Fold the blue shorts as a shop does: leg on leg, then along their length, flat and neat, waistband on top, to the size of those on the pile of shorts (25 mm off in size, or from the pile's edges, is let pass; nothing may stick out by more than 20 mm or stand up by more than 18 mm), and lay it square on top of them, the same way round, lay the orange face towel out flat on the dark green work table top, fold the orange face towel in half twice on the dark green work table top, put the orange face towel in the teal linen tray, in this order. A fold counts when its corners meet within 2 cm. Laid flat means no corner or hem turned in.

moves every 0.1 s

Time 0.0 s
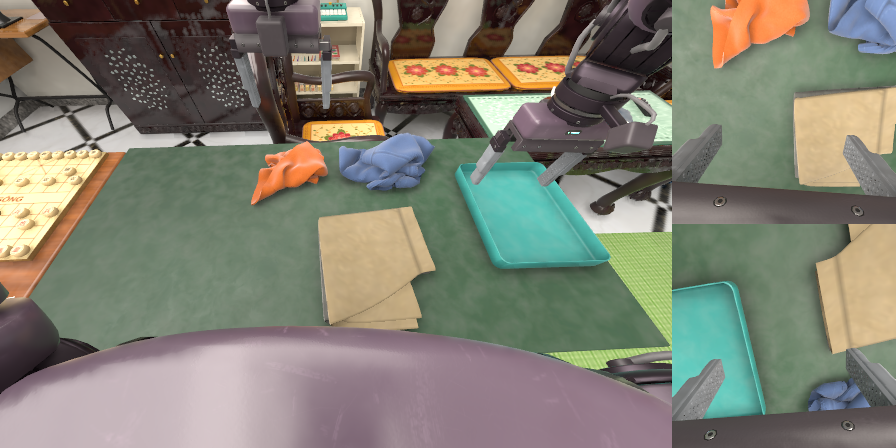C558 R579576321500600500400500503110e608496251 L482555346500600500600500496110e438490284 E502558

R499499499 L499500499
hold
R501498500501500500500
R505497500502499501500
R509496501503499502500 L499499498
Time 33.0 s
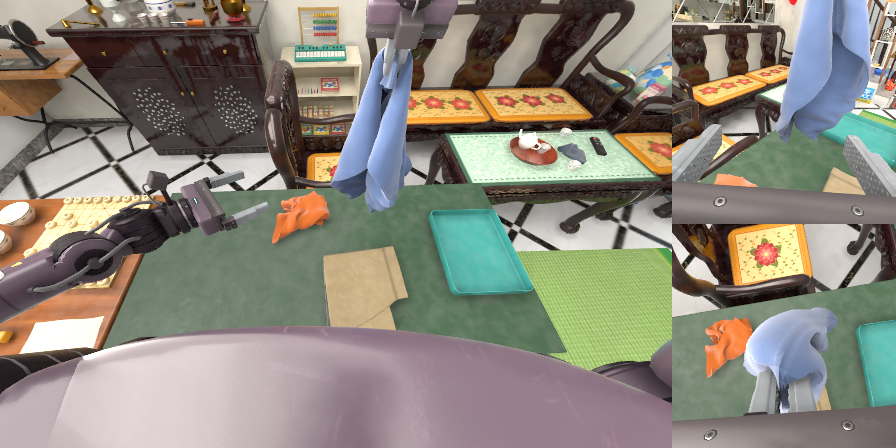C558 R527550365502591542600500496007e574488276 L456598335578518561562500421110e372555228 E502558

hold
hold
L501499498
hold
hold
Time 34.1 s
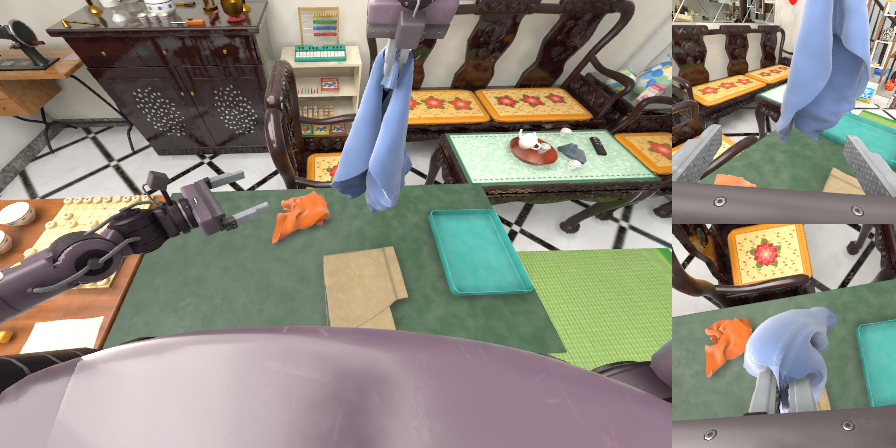C558 R527550364502591542600500496007e574488276 L456598335578518561562500421110e372555228 E502558

hold
hold
hold
hold
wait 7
L506506502500501500500
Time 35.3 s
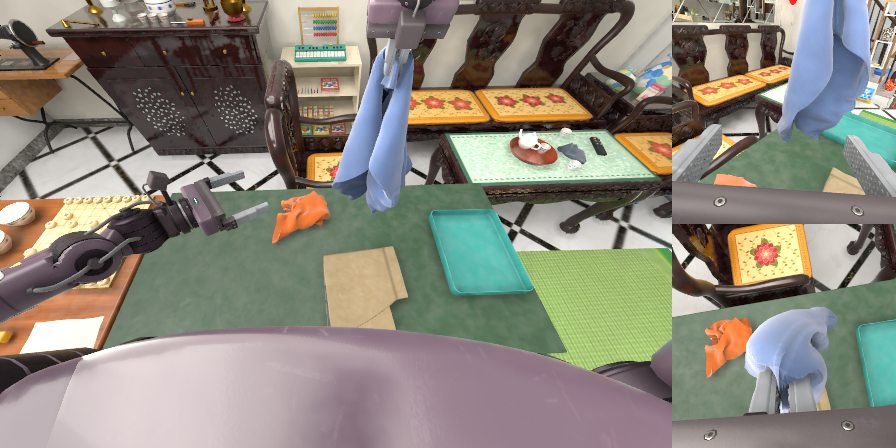C558 R527550364502591542600500496007e574488276 L456598335578517560561500421110e372555228 E502558

L513515506500502499494
L519524510501503499500
L523531514501504499489e502498559
Re497503500 L526533515500504499500e507507560
L527532515500503499496
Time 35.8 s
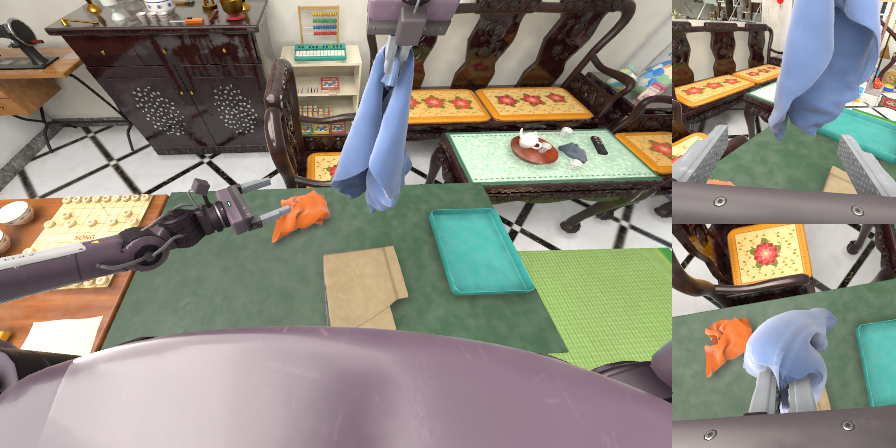C558 R527549364502591542600500496007e574488275 L468612342582516555556499417095e372554253 E502558

L527532513501503499500
L526532513501504500496
L525533513501504500500
L525532515501503499496
L525532516500503499500
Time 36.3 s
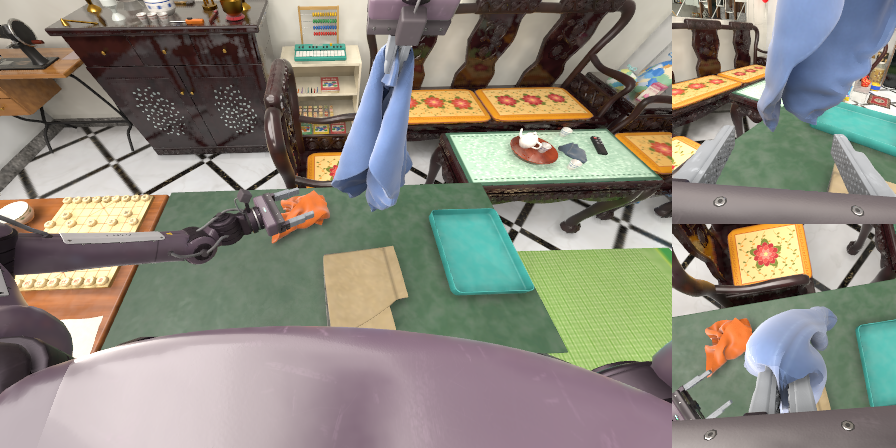C558 R527549364502591542600500496007e574488275 L481631351586513549550499413087e383564277 E502558

R501499499 L525532517500503500495
L525532517501504500500
L525531515501504500500
L520525511500502500500
L514518508500501500500
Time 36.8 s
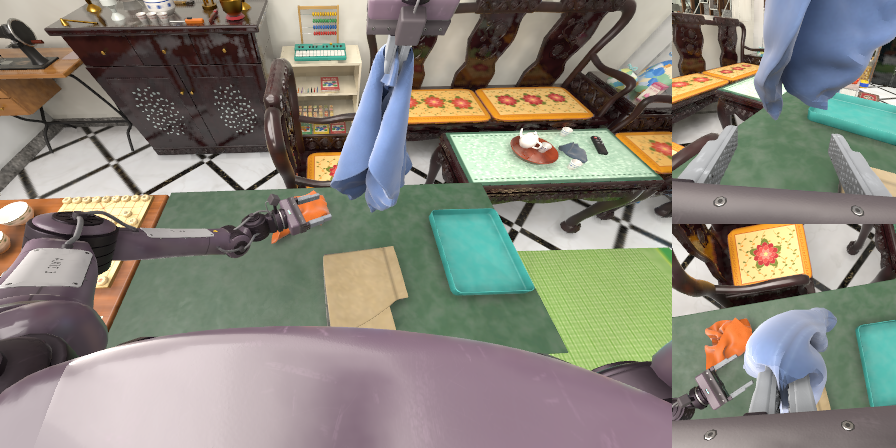C558 R527549364502591542600500496007e573488274 L493647359589512544544499410082e398579289 E502558

L507509503
L502502500500500500503
hold
R501499498
hold
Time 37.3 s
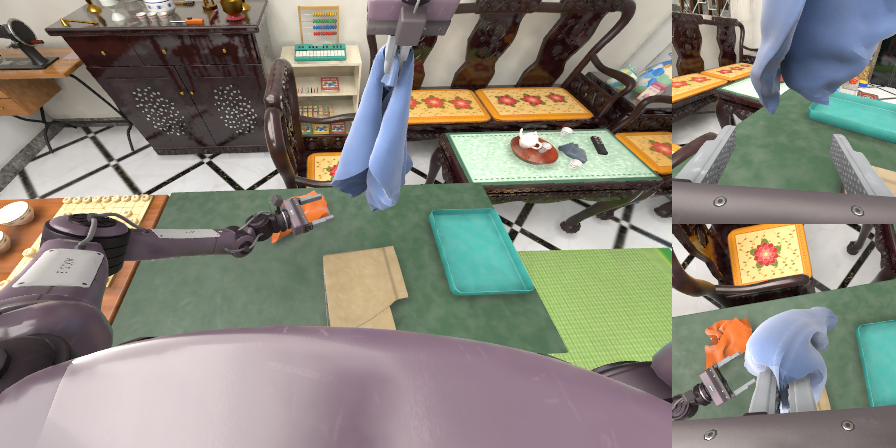C558 R527549364502591542600500496007e573488275 L494649361589512543544500410085e401582290 E502558

L501499499500500500495
hold
hold
L501499498500500500505
hold
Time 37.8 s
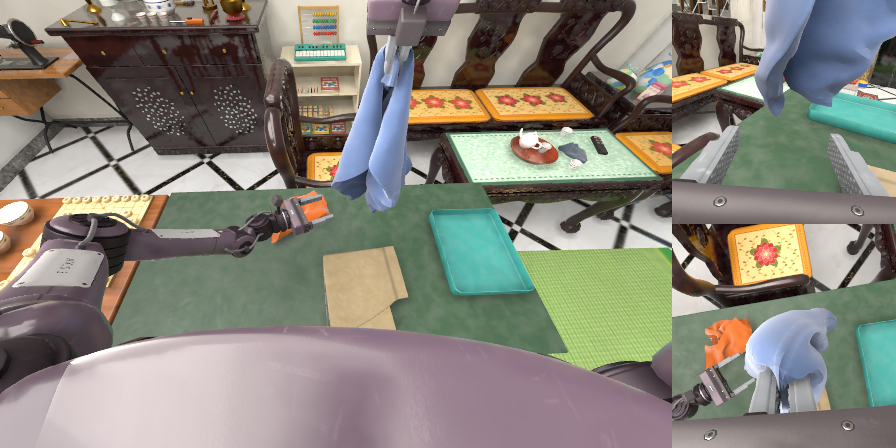C558 R527549364502591542600500496007e573488275 L494649360589512543544499410080e401582290 E502558

L501499499
L505499502
L511500504501500500497
L518501507e517505509
L522502510500500500495
